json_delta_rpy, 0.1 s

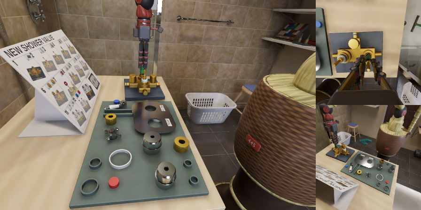R 511 -504 131, 0 -1 -100, -2 -100 1, 20. Camera 631 310 372, -23 -83 -51, -97 22 8

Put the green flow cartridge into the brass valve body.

{"arm": {"position": {"x": -0.2, "y": 0.4, "z": -1.8}, "grip": 0.12}}
